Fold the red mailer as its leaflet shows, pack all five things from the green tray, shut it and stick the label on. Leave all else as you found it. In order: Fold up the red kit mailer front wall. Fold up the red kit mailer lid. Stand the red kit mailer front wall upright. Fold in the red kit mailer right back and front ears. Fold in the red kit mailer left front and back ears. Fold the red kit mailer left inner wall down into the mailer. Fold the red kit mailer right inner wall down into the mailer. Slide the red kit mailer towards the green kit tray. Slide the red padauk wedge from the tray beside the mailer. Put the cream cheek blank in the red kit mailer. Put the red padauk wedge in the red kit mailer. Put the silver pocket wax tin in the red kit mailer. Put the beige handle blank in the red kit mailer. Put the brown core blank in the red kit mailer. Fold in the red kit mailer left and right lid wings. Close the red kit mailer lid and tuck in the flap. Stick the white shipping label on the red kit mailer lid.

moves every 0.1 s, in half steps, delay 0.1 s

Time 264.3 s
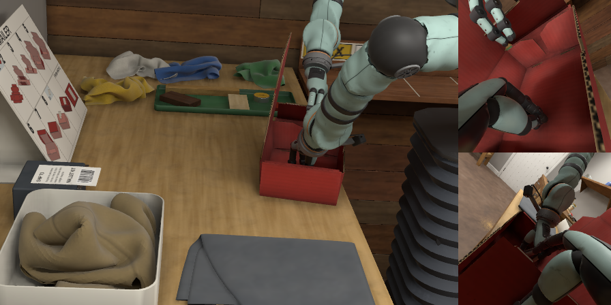C524 R558636613497598481479481404081t511481600i518581605m504581605e581550693 L553661586506599514544510411000t511459602i517462604m503461602e572567509

hold
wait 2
R502496501
R502494504
R501492508499500502500
R500488510497500500500t500503501
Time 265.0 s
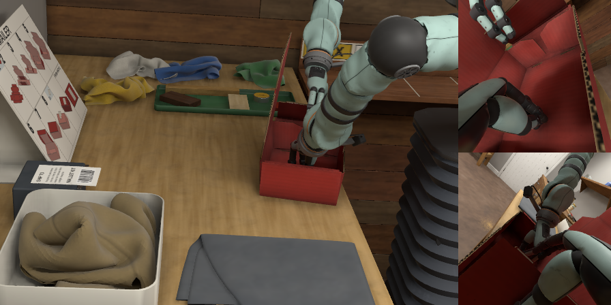C524 R558636614496598481479481404081t510482600i518581605m504581605e582549694 L553661586506599514544510411000t511459602i517462604m503461602e572567509

R503488510497500500500
R503488510t500503501
R500488510t499502501
R499488512497500500500t499502501
R500490510
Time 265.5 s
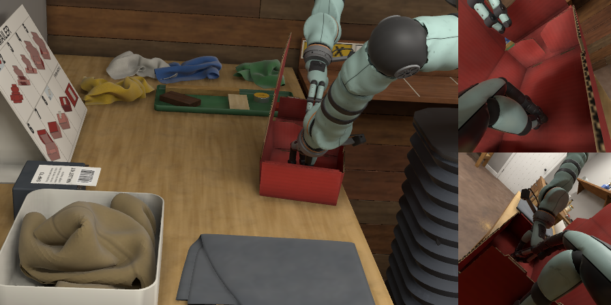C524 R558633617496598479479479405081t510485601i518581605m504581605e585548697 L553661586506599514544510411000t511459602i517462604m503461602e572567509

R501490508
R501490508
hold
R500496500
hold
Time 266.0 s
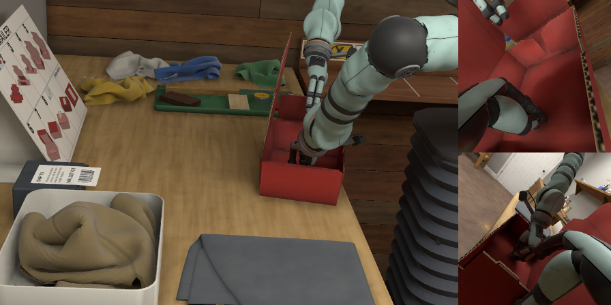C524 R558631619496597478479478405081t509486602i518581605m504581605e587547700 L553661586506599514544510411000t511459602i517462604m503461602e572567509

R501498498
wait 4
Rt503514503
Rt504521504
Rt505530504
Rt503526502
